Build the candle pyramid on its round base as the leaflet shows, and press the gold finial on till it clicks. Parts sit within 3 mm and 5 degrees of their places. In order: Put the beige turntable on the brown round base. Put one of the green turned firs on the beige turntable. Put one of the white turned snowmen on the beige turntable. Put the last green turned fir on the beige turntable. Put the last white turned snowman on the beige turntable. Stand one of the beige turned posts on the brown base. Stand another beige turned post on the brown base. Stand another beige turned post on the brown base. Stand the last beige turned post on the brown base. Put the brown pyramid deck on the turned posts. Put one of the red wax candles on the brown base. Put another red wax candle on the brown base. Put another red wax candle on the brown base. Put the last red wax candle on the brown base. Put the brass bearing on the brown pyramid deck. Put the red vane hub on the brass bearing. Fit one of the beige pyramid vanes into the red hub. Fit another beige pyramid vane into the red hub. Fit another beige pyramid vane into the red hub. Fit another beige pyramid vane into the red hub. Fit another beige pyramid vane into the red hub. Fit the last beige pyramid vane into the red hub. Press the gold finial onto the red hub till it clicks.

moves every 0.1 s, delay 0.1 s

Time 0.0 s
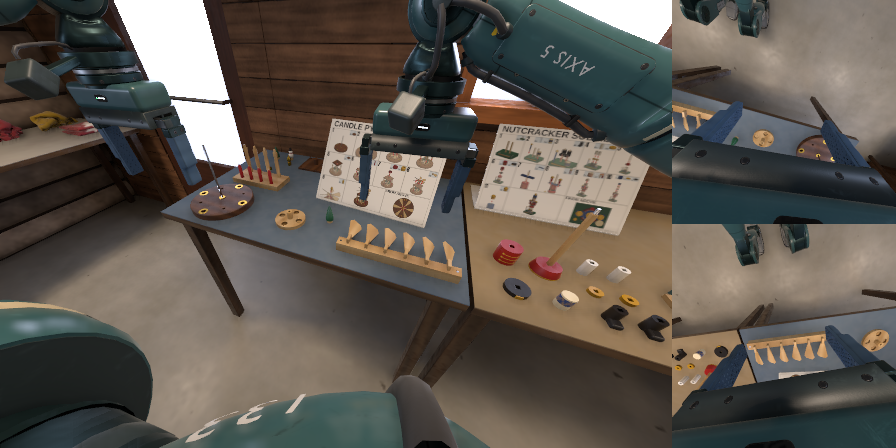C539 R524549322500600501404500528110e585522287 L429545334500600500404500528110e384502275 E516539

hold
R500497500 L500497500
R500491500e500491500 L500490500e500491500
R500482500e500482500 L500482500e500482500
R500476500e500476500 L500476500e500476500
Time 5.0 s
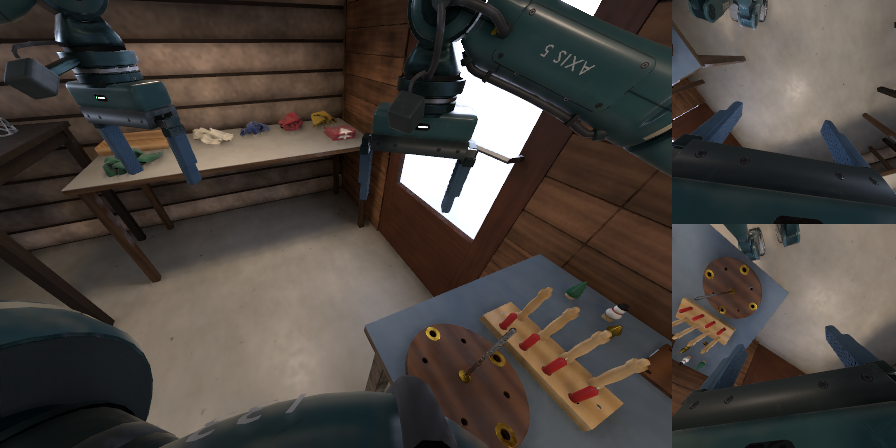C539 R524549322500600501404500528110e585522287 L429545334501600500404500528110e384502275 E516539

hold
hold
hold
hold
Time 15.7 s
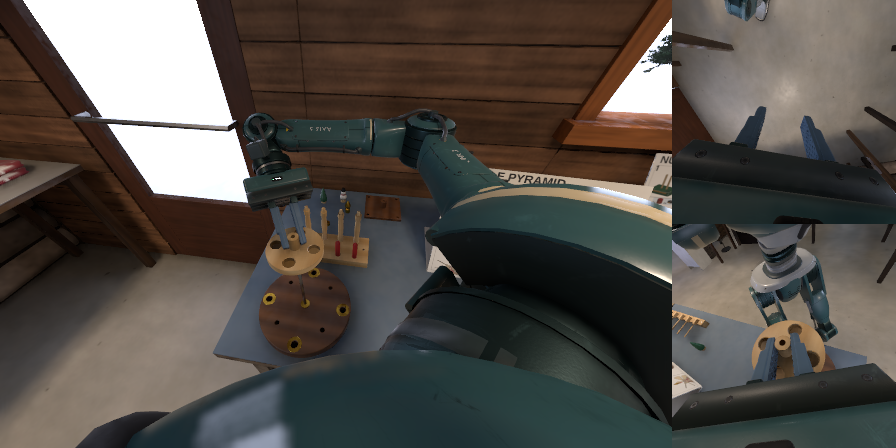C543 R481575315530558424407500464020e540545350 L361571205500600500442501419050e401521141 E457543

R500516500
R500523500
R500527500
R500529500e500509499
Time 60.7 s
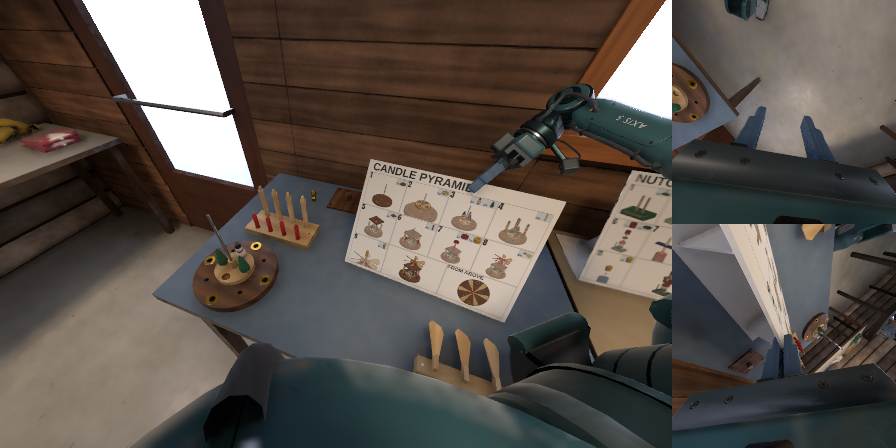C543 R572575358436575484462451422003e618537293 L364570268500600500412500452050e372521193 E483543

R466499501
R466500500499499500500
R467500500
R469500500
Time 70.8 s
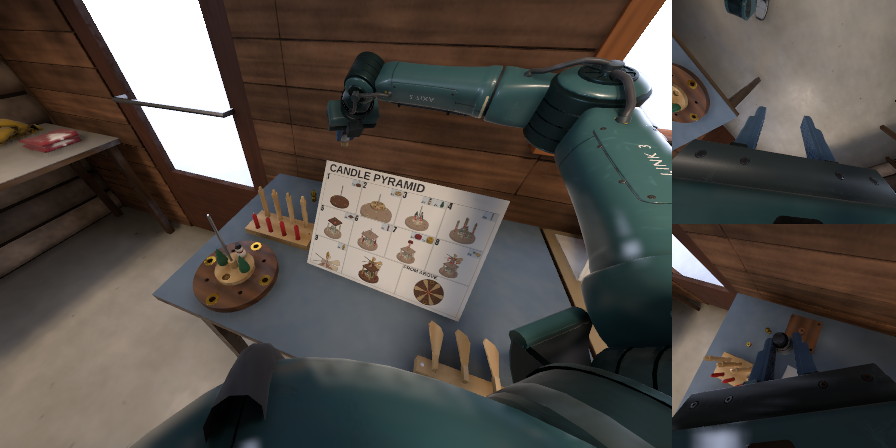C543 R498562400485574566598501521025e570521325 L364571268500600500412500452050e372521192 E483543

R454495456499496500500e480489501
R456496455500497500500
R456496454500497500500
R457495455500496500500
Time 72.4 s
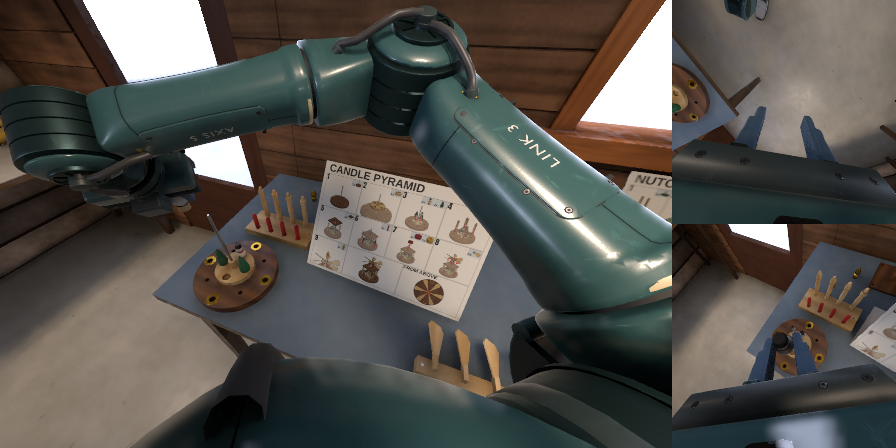C543 R427566329474574562592500538025e513517315 L364571268500600500412500452050e372520193 E483543

R496560506500498501500
R500562510500498500500
R501562510500497500500
R500559510
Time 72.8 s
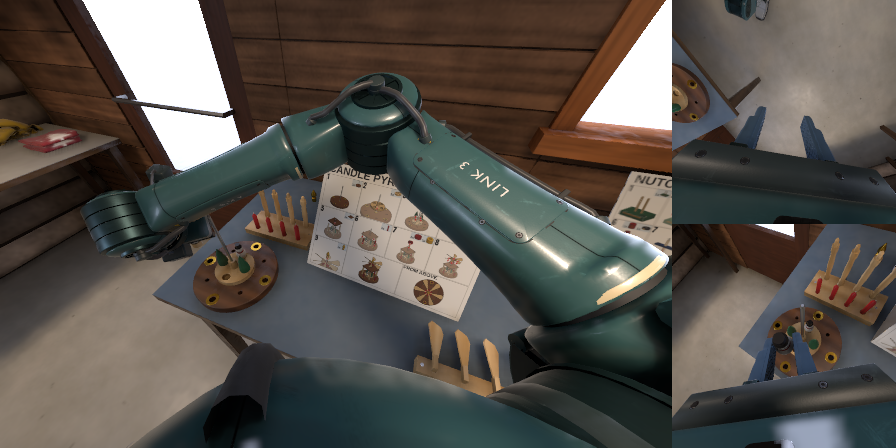C543 R425591331472574561591500541025e510530316 L364571268500600500412500452050e372520192 E483543

R501552509
R501533505500499500500
hold
hold
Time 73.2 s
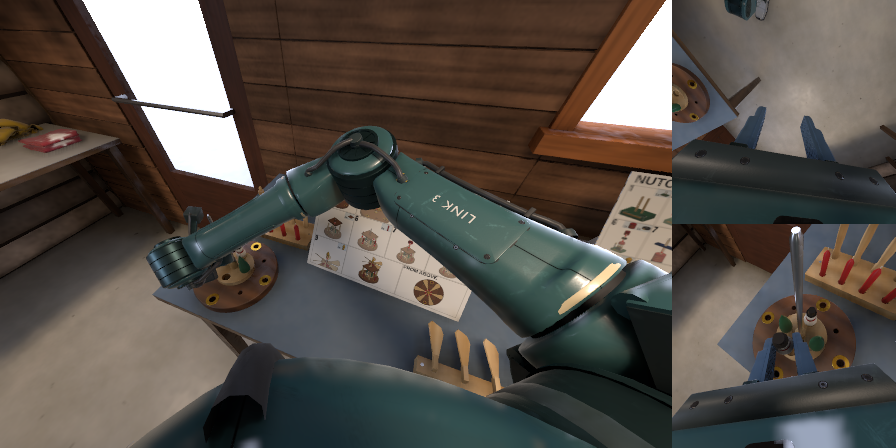C543 R425609334471574561590500543025e509539316 L364571268500600500412500452050e372520192 E483543

R500499500
R500502501
R500512503
R500523503
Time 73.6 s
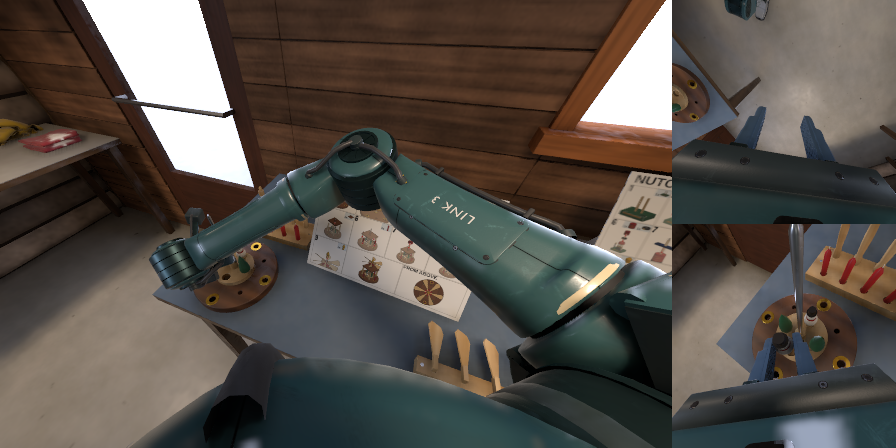C543 R425610335471574561590500543025e509541316 L364571268500600500412500452050e372520192 E483543

R500524502e496513497
R500517501e496507497
R500508500
hold
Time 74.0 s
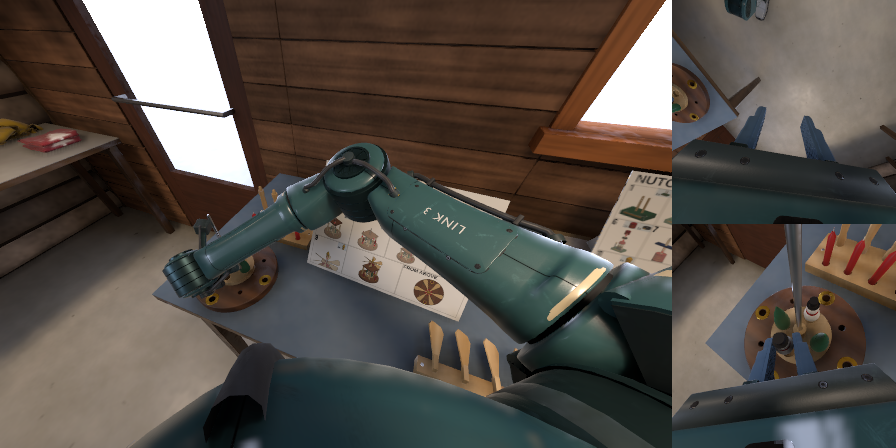C543 R425618336471574561590500543025e507544315 L364571268500600500412500452050e372520192 E483543

hold
hold
R501503500
R501506500
R501507499
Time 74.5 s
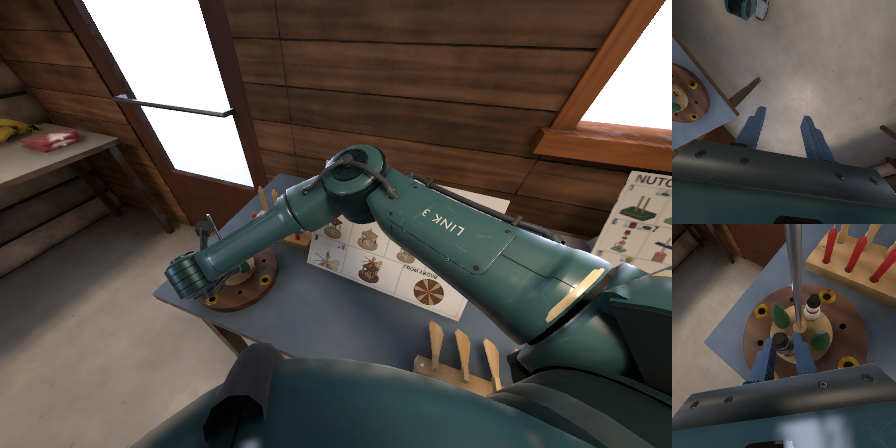C543 R426619336471574561590500543025e507545315 L364571268500600500412500452050e372520193 E483543

R500507499
R500506499
R500504500
R500504500
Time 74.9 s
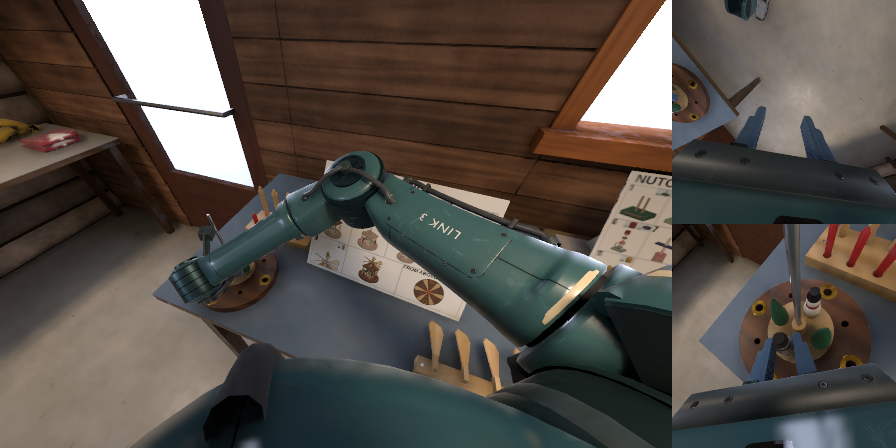C543 R426622335471574561590500543025e507547315 L364571268500600500412500452050e372520193 E483543

R500505500e501509500
R500505500500501499500e503513500
R500505501e501512499
R500504500500501500500
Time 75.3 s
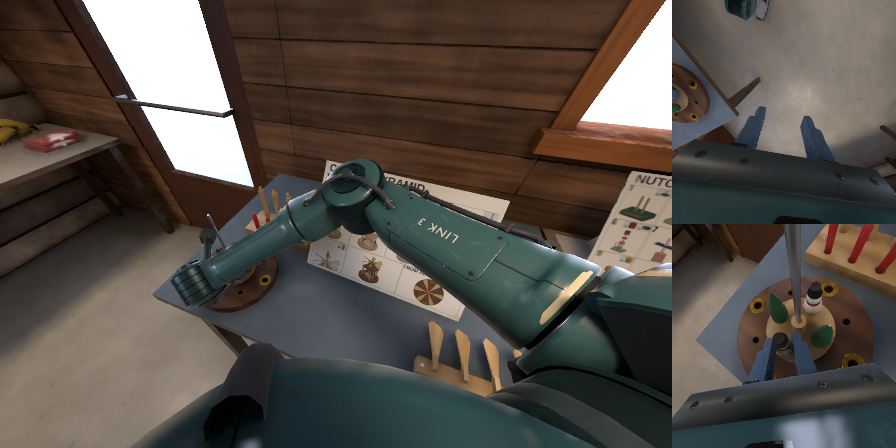C543 R425624335472574561591500542025e507551315 L364571268500600500412500452050e372520192 E483543

hold
hold
hold
R500501500500500500515
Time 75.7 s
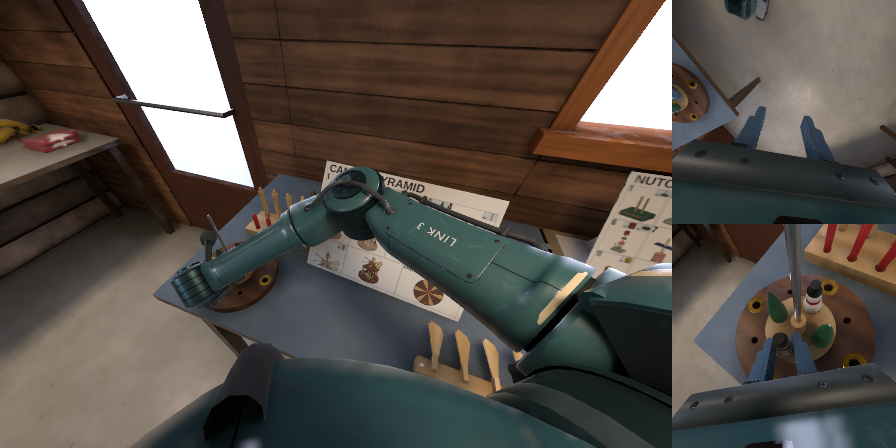C543 R425625336472574561591500542025e507552315 L364571268500600500412500452050e372520193 E483543

R500501500500500500509
hold
hold
hold
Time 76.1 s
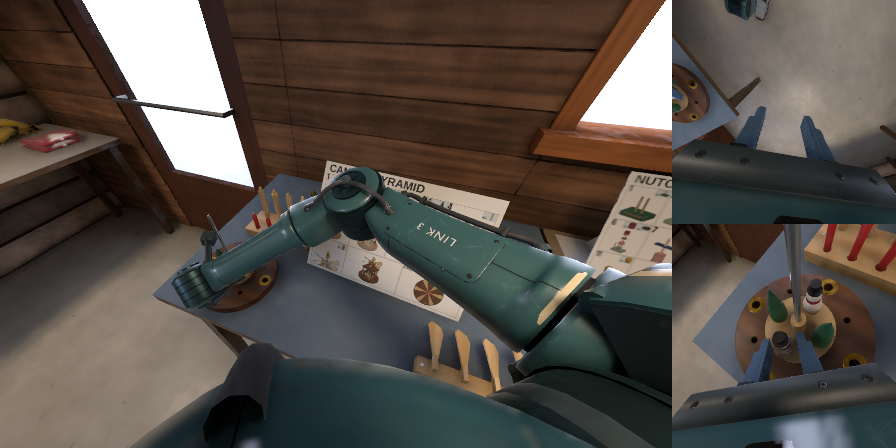C543 R425625335472574561591500542034e507552314 L364571268500600500412500452050e372520192 E483543

hold
R503493495
R505486489
R507479484
R508476481
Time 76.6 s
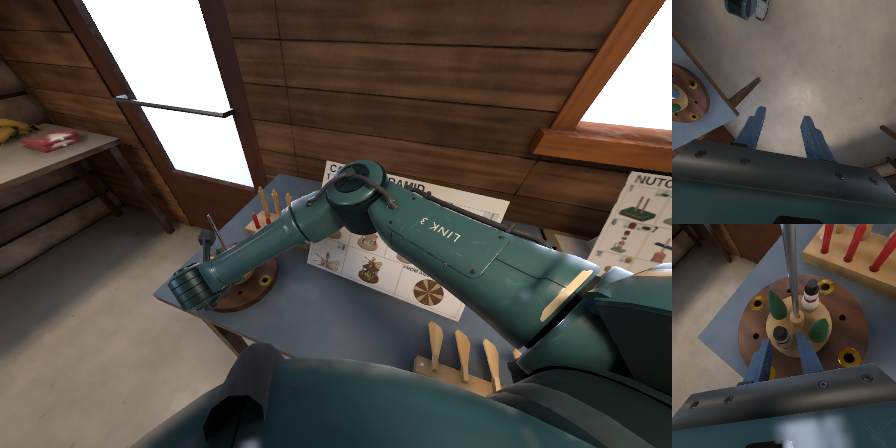C543 R427620331472574561591500542034e509548316 L364571268500600500412500452050e372521192 E483543

R509475480
R511476481499501500504
R521477486
R533479492500500500497
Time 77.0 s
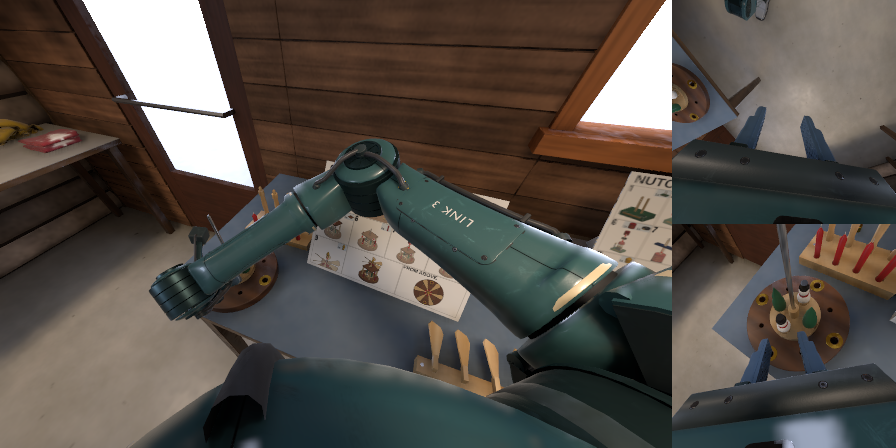C543 R433609324472574561591500541038e513541319 L364571268500600500412500452050e372521193 E483543

R543485501e534481517
R549490507e540482517
R547495510e539486514
R541497510
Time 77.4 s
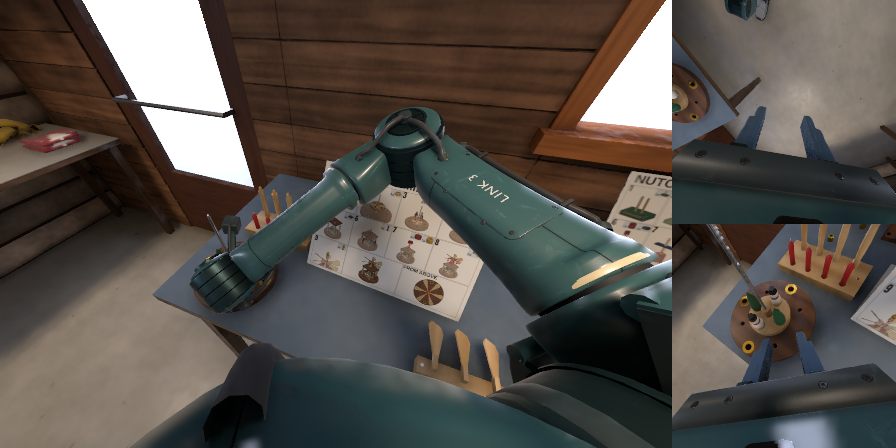C543 R452604325472574561591501542035e528534325 L364571268500600500412500452050e372520192 E483543

R530498509
R521500506
R511501503
hold
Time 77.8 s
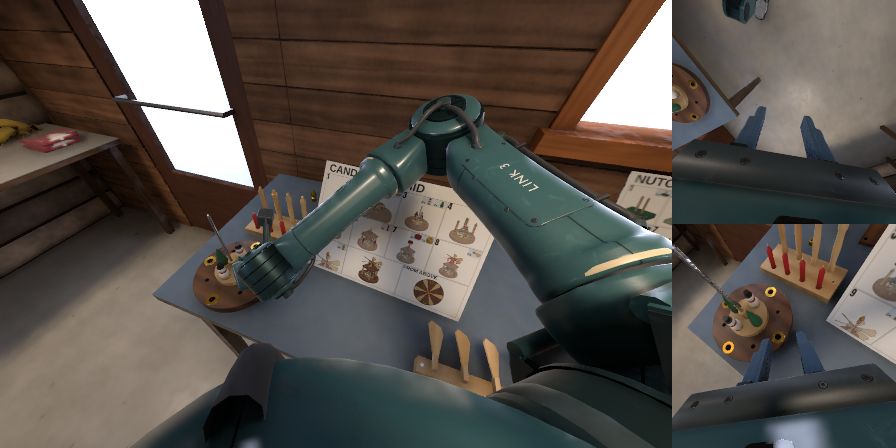C543 R462604328472574561591500541035e537533328 L364571268500600500412500452050e372520192 E483543

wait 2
B501502496
B502507490
B503512482
R499500500 B504517474
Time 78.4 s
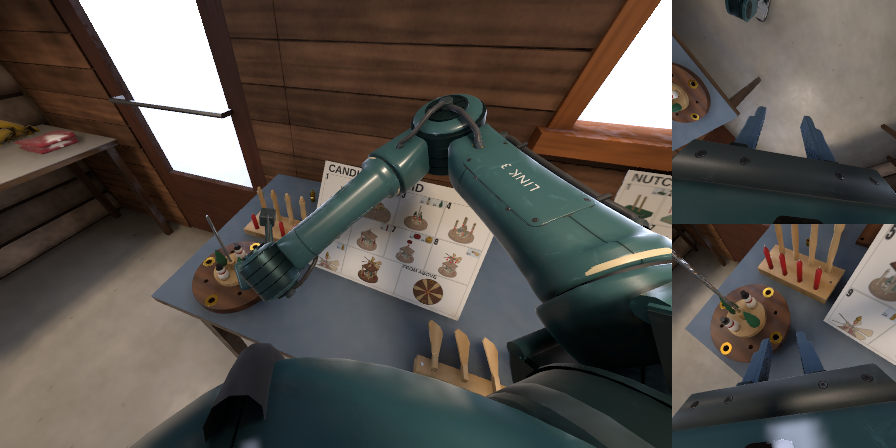C543 R462604328472574561591500541035e537533327 L364571268500600500412500452050e371520193 E483543

B506521467
B507526461
B508529456
B509531452
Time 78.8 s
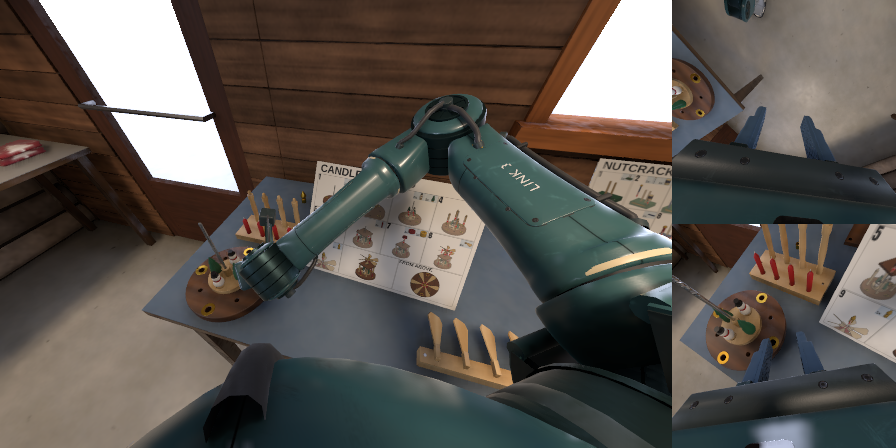C543 R462604328472574561591500541035e537533327 L364571267500600500412500452050e370520194 E483543

B511534447
B511536444
B511538442
B511537442
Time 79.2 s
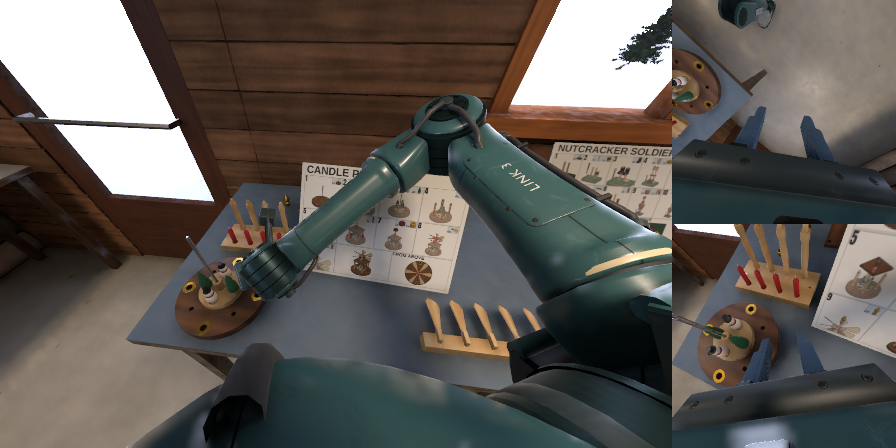C543 R462604328472574561591500541035e537533327 L364571267500600500412500452050e369521195 E483543

B512537442
B512537442
B511536445
B510533448
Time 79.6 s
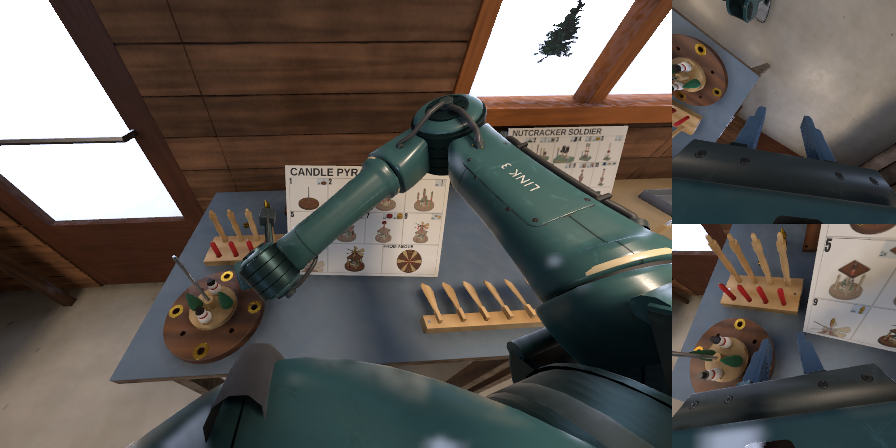C543 R462604328472574561591500541035e537533327 L364571267500600500412500452050e370521195 E483543

B509531452
B508527458
B507524464
B505519470
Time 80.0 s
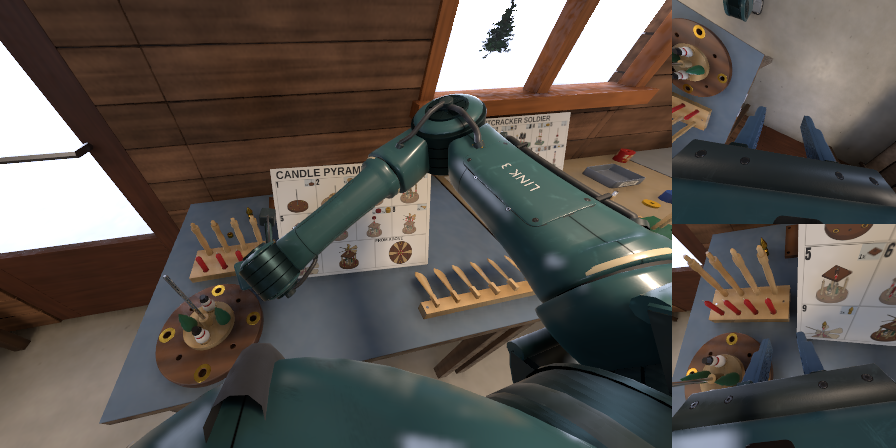C543 R462604328472574561591500541035e537533327 L364571268500600500412500452050e371521194 E483543

B504515477
B503510484
B501505492
hold
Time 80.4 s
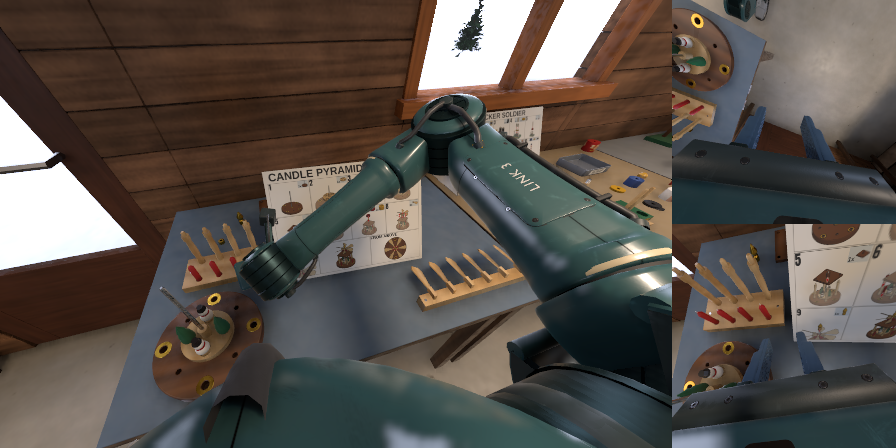C543 R462604328472574561591500541035e537533328 L364571268500600500412500452050e372521193 E483543

hold
hold
hold
hold
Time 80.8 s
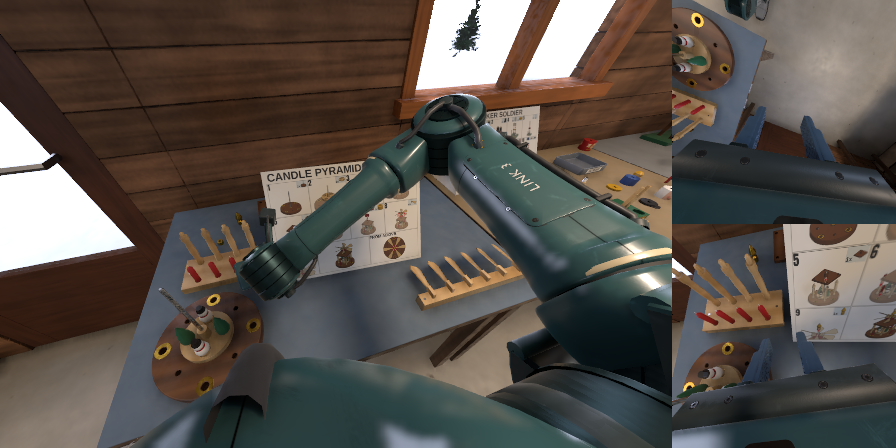C543 R462604328472574561591500541035e537533328 L364571268500600500412500452050e372520192 E483543

L500501501
L498504502501502498500
L497507505502504496500e496513501
L496511508504506494500e494520503
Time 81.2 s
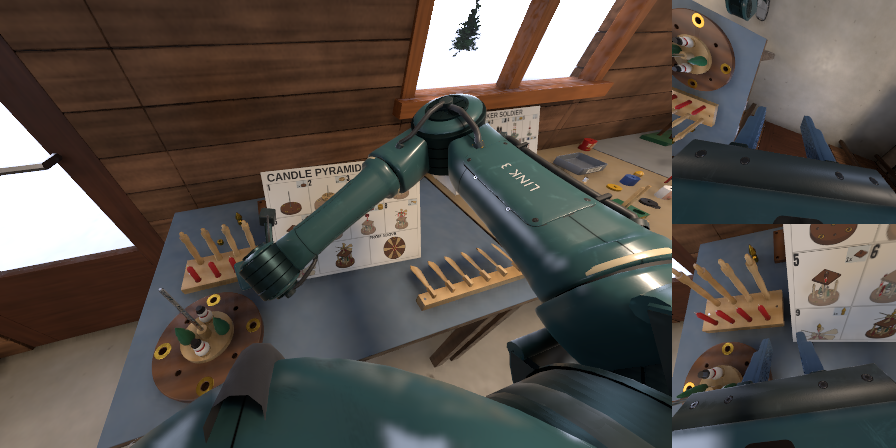C543 R462604328472574561591500541035e537533328 L364572269503600502411503454050e371523193 E483543

L496516512505508492500e493525505
L497519516506510492500e492530510
L499523521506513491500e492533515
L502525527507516491500e492534521
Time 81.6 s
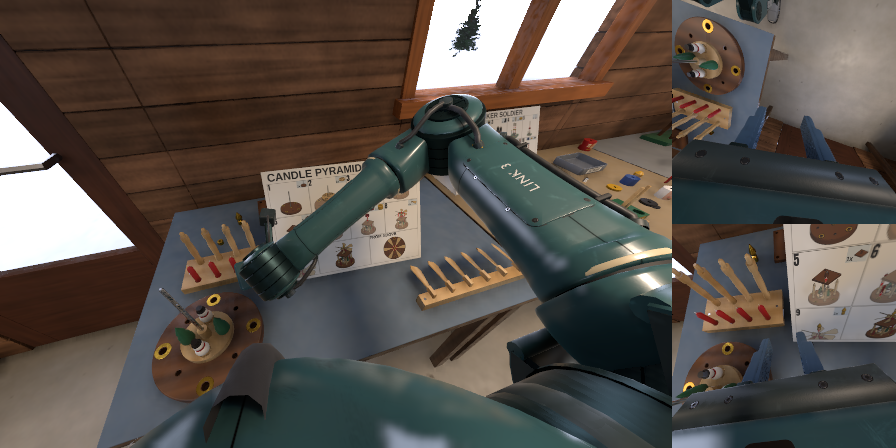C543 R462604328472574561591500541035e537532328 L363580275516598508407518469050e368535197 E483543

L506528533508519490500e492536527
L510527539509522491500e494534535
L516526545510525493500e497531540
L522523550510527495500e499525548
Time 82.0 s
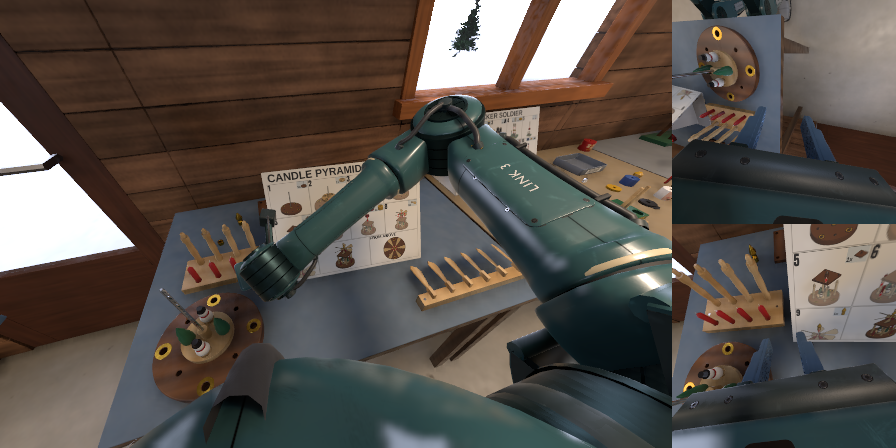C543 R462604328472574561591500541035e537533328 L367592291532594512405532503050e366550211 E483543

L527519553509529496500e503520553
L530514555509530499500e506512557
L533509554509531501500e510505558
L534504554508531505500e514498559
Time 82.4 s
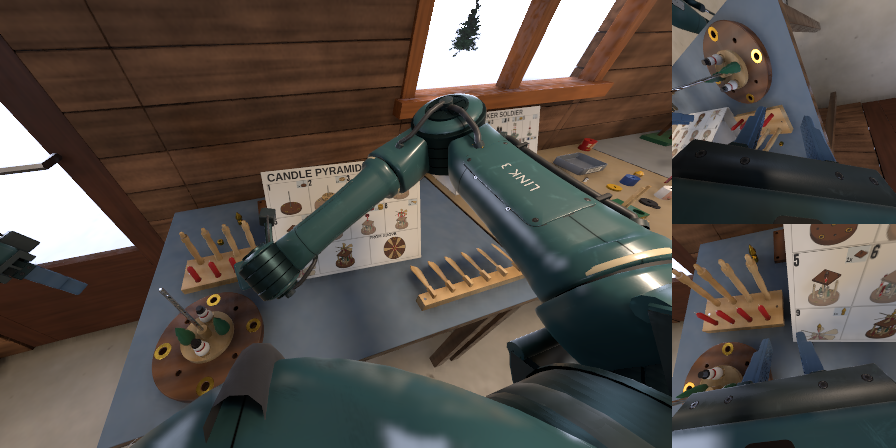C543 R462604328472574561591500541035e537532328 L380598314540591507418532547050e368556235 E483543

L533500551507530508500e517490557
L530495545506527511500e519486551
L526491541505525513500e522483548
L522488536504523514500e522479541
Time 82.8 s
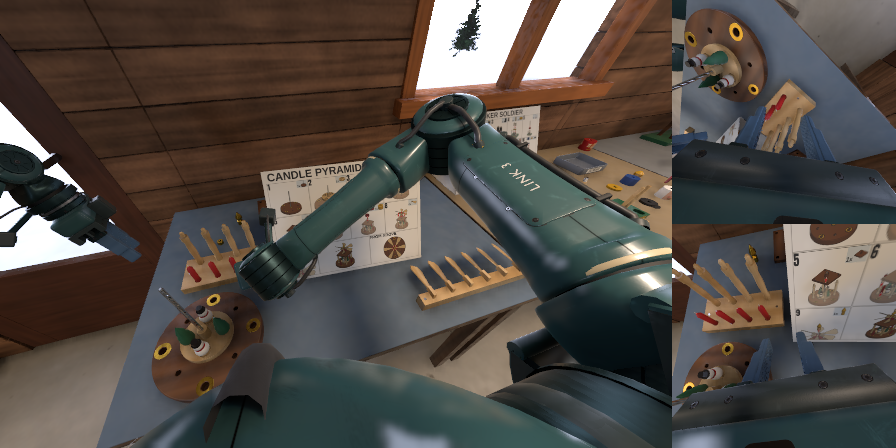C543 R462604328472574561591500541035e537533328 L393597334528596501441517579050e377550258 E483543

L519485532503521515500e523478537
L514484527503518514500e521478530
L511484523503515512500e518480523
L508486518502511510500e516485517
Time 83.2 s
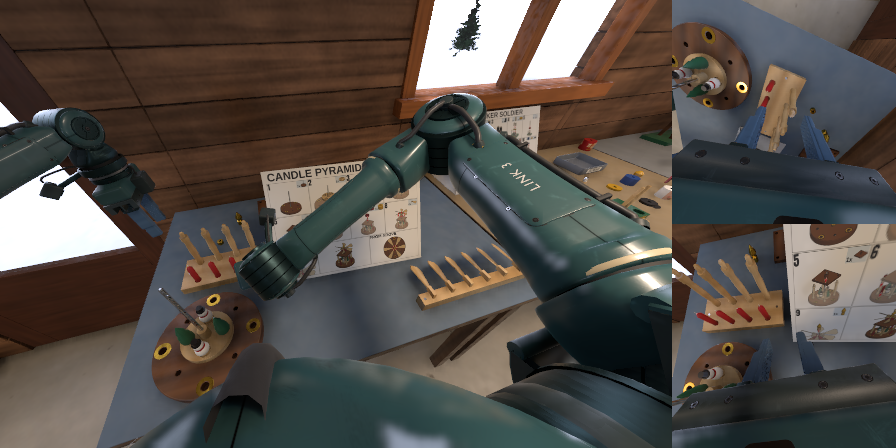C543 R462604328472574561591500541035e537532328 L399590346508600500463503593050e386541271 E483543

L506489513501508508500e513488512
L504493508501505505500e507491506
L502496504
hold
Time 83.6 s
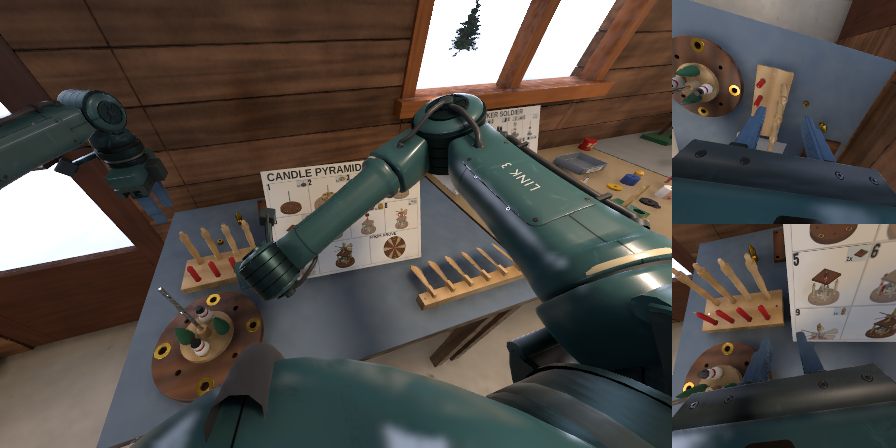C543 R462604328472574561591500541035e537533328 L401587350500600501471499596050e389538275 E483543

L499501499500500500500
hold
R500500500500500500515 L500500500500500500484
R507498501 L500505500
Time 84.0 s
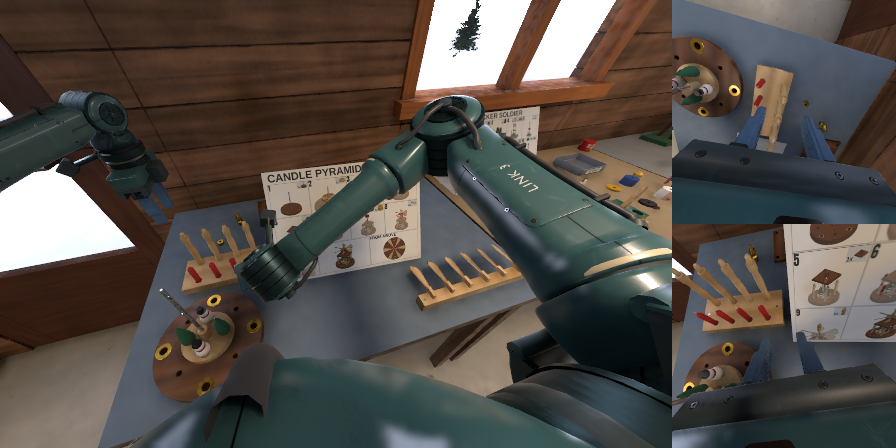C543 R462604328472574561591500541035e537533328 L401587350500600501471499596048e389538275 E483543

R517495502499501499500 L500512500
R531492503497503499500 L500519500
R544489504496505498500 L500524500
R554486505494507498500e553484499 L501523500
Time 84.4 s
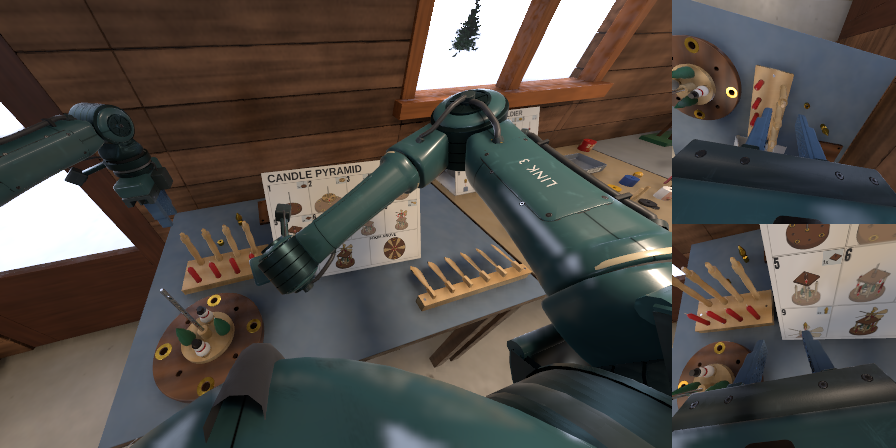C543 R474601329476577560593500538050e549530329 L401594350500600500471500596034e389542275 E483543

R558486505492508497500e557483494 L500518500
R559485505491509497500e561485489 L500511500
R559486505490510497500e560488483 L500504500
R559486504489511496500e560492479 L500501500
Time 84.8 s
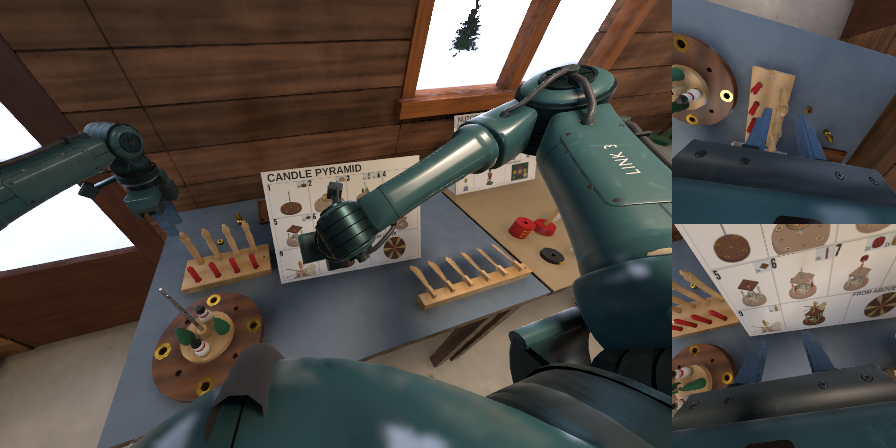C543 R499594331485584552597501526050e574523324 L401599350500600500471500596034e389544275 E483543

R558486504489512496500e559496475
R557486504488512497500e558497469
R557487504488512498500e556501464
R558486503487512499500
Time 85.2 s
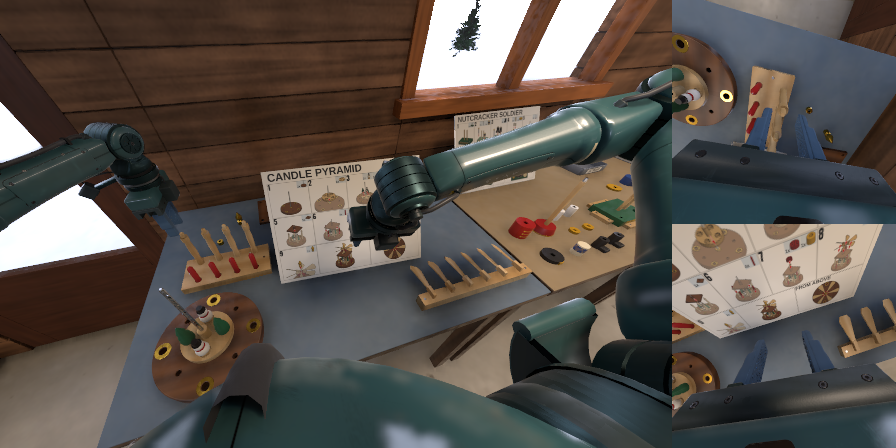C543 R522589332496592539600501509050e598522311 L401599350500600500471500596034e389544275 E483543

R558486503487513499500
R557486503488512499500
R556485503488512499500
R557485503488512500500
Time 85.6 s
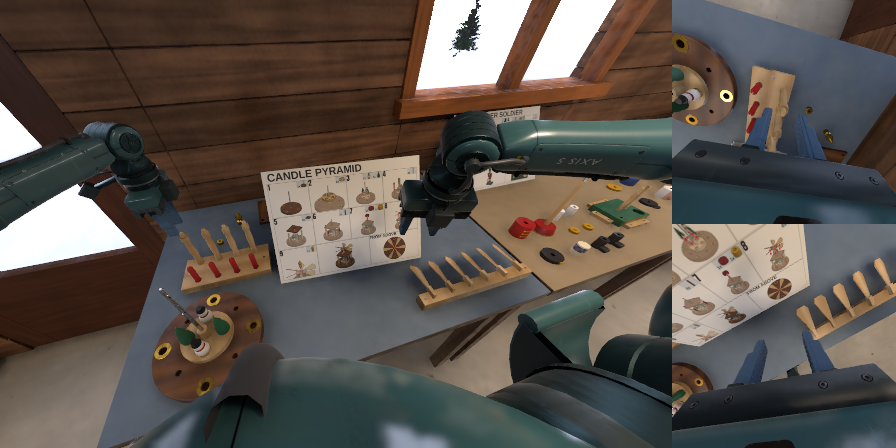C543 R546582333501598522600501492050e616530295 L401599350500600500471500596034e389544275 E483543

R558485504489511501500
R557485504490510501500
R558484504490509501500
R555485504492508501500
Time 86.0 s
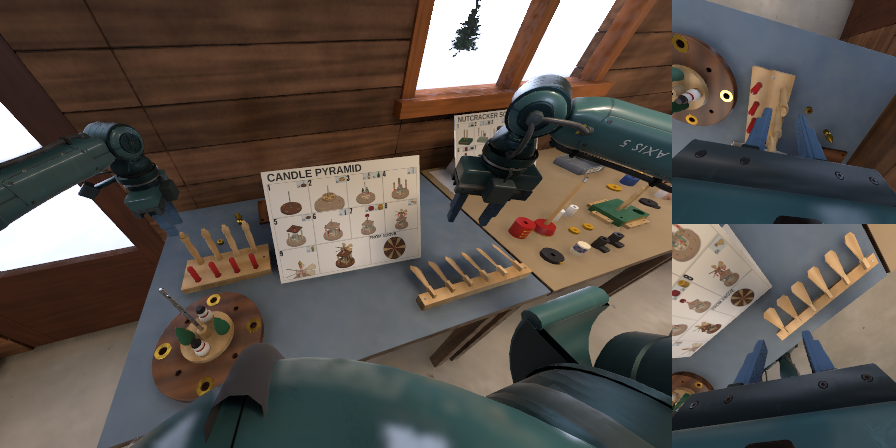C543 R570576335501600507597501477050e624538281 L401599350500600500471500596034e389544275 E483543

R550486504494506500500
R540489503496504500500
R529492503497503500500
R518495502
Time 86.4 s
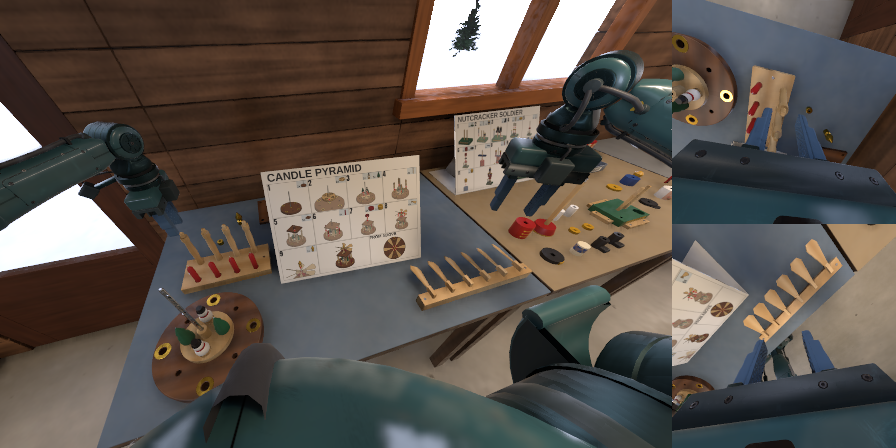C543 R587571336499600501596501471050e626541276 L401599350500600501471499596034e389544275 E483543

hold
hold
hold
L501504500
